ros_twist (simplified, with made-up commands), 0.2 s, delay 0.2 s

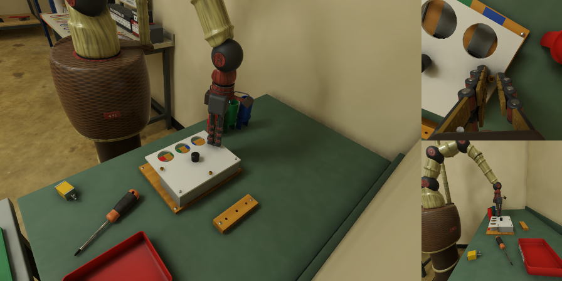R 507 304 85, 0 -1 -100, -73 68 0, 15. Base. Camera 1033 9 581, -68 36 -64, 40 91 9

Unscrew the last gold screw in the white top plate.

twist: {linear: {x: 0.002, y: 0.000, z: 0.001}, angular: {x: 0.00, y: 0.00, z: 0.00}}
gripper: {position: 0.007}
cmd_vel: {linear: {x: 0.000, y: 0.000}, angular: {z: 0.00}}
